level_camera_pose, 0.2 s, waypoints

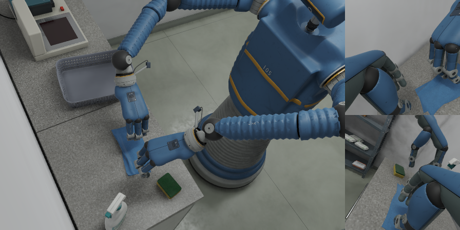R 47 1256 696, 4 99 -15, 36 -15 -92, 44, tips 26 40 198, 37 110 200, 7 110 200, -22 110 194. L 115 1186 505, -15 99 -5, 95 16 28, 44, tips 26 -40 198, 37 -110 200, 7 -110 200, -22 -110 193. Camera 2199, 14 84 52, 99 -16 0
R512814424504599485536485408044t500500500i500500500m500500500r500500500 L529796376485599495595516528044t500500500i500500500m500500500r500500500

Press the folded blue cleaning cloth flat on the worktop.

R516815425508597479535477409044 L527806382478597494593523527044
